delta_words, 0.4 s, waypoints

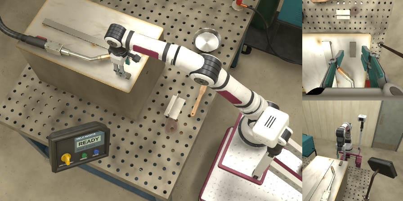R -206 1543 834, 0 100 0, -43 0 -90, 50. Camera 1976, -5 91 40, 100 6 0

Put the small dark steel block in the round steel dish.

R left 14 down 46 away 5 tipaway 0 open 1
